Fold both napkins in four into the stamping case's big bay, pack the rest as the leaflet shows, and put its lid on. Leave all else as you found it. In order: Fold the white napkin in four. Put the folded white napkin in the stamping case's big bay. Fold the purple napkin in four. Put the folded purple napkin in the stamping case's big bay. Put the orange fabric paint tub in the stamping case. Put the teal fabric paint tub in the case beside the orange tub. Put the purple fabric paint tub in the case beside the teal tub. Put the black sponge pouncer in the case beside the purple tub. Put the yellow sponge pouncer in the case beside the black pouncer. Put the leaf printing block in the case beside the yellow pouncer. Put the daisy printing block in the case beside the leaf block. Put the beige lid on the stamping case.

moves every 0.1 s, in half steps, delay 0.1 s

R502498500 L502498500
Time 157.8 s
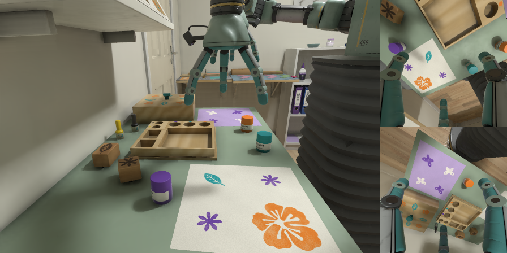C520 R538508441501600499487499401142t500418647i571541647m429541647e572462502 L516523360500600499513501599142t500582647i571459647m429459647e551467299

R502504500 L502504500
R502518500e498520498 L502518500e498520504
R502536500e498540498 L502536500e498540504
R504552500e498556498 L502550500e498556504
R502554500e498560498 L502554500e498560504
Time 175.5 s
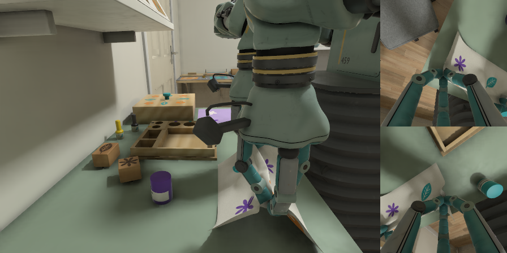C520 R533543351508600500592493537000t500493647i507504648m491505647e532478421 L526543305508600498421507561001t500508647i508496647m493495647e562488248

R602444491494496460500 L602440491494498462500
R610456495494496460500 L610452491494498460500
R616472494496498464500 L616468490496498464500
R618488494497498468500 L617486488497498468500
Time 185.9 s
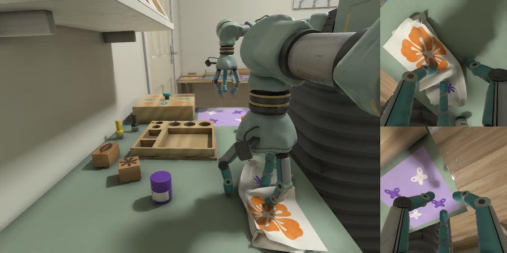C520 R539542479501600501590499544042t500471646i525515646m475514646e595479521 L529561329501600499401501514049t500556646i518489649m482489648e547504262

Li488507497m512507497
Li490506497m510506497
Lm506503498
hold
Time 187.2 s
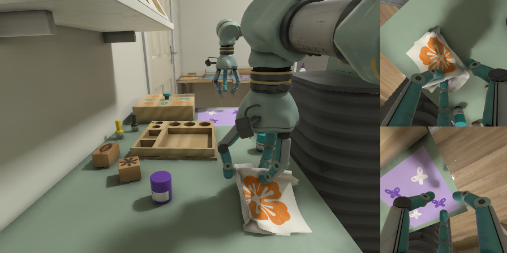C520 R539542478501600501590499544042t500471646i525515646m475514646e595479521 L529549330501600499401501513033t500556646i508496646m492496646e545497263

L482388542514494497500
L478394559524496496500
L473402569532498497500
L468424580540500496500
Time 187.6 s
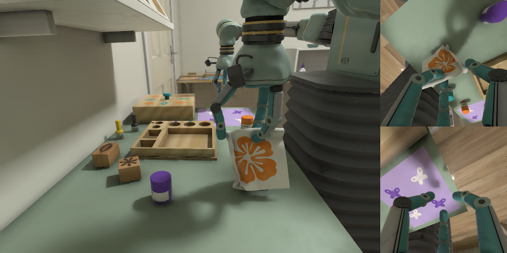C520 R539542479501600501590499544042t500471646i525515646m475514646e595479521 L525532339502599510401501511033t500556646i508496646m492496646e540491268

L463446586546500495500
L459472589550500495500
L457488589552500495500
L455496589552500495500
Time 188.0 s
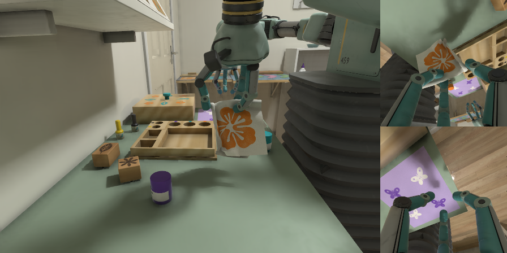C520 R539542479501600501590499544042t500471646i525515646m475514646e595479521 L519526354505594535401501511033t500556646i508496646m492496646e537497272

L453500591552500497500
L452502598552498497500
L452504602550498497500
L457506609546498499500
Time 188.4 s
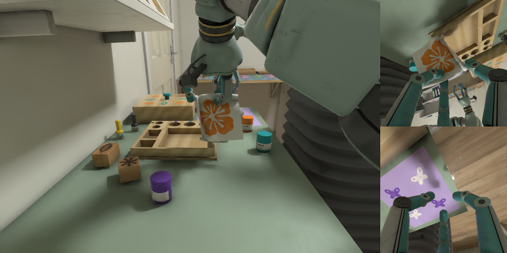C520 R539542479501600501590499544042t500471646i525515646m475514646e595479521 L511526371508580559401501512033t500556646i508496646m492496646e535509279

L461508613540498500500
L466510616536498502500
L470510616532496501500
L474512615530496503500
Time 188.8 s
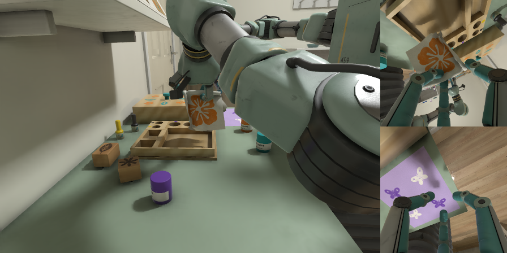C520 R539542479501600501590499544042t500471646i525515646m475514646e595479521 L505527390508566575401499511033t500556646i508496646m492496646e532519291

L477512611528496503500
L482510594523498504500
L485508572518498502500
L492504541
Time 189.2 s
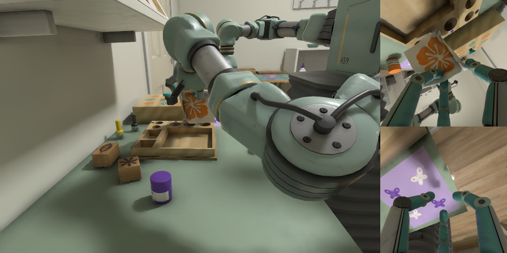C520 R539542479501600501590499544042t500471646i525515646m475514646e595479521 L501529407506556583401497510033t500556646i508496646m492496646e531526303

L498502518
hold
hold
hold
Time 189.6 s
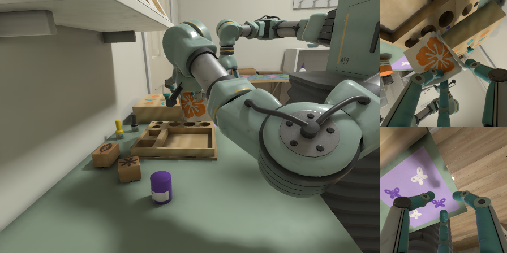C520 R539542479501600501590499544042t500471646i525515646m475514646e595479521 L501529409506554584400496509033t500556646i508496646m492496646e531528305

hold
hold
hold
hold
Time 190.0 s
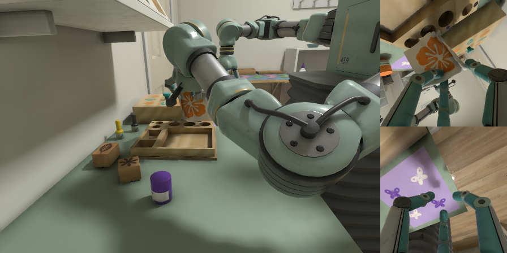C520 R539542479501600501590499544042t500471646i525515646m475514646e595479521 L501529409505554584400496509033t500556646i508496646m492496646e531528305

L496508498
L490522499
L484538498
L481546492498502498500
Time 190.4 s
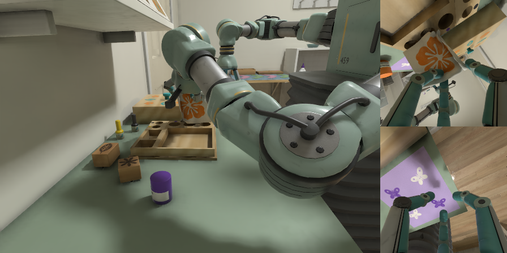C520 R539542479501600501590499544042t500471646i525515646m475514646e595479521 L499532409506554584400496509033t500556646i508496646m492496646e531529306

L480550478494502497500
L482548464490502497500
L485542449486502497500
L488536439484502498500
